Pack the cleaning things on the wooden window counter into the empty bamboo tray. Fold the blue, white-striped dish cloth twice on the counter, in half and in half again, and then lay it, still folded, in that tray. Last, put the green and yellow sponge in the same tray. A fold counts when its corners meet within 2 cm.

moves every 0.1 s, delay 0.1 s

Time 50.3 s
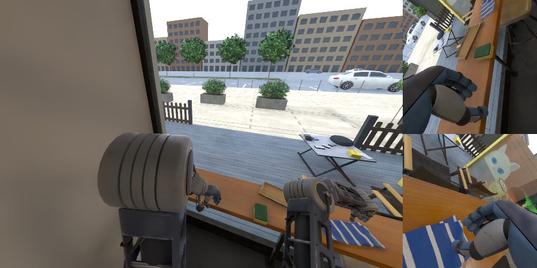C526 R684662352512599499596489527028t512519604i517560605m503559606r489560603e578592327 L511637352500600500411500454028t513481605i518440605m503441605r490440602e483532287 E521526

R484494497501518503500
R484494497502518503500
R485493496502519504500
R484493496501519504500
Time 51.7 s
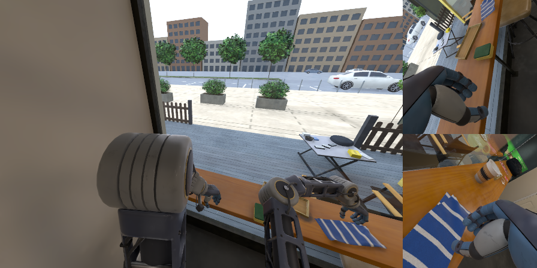C526 R672658350502600499598498481028t512519604i517560605m503559606r489560603e566602334 L511637352500600500411500454028t513481605i518440605m503441605r490440602e483532287 E521526

hold
hold
hold
Le496500501
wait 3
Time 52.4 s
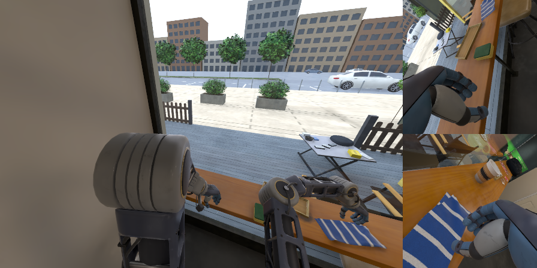C526 R672658350502600499598498481028t512519604i517560605m503559606r489560603e566602334 L511637352500600500411500454028t513481605i518440605m503441605r490440602e482532287 E521526

Le495500501
hold
hold
hold
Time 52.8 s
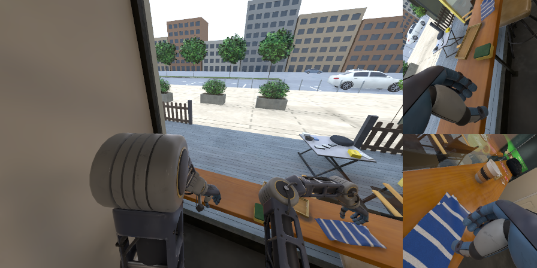C526 R672658350502600499598498481028t512519604i517560605m503559606r489560603e566602334 L511637352500600500411500454028t513481605i518440605m503441605r490440602e481532287 E521526

Le495500501
hold
hold
Le495500501
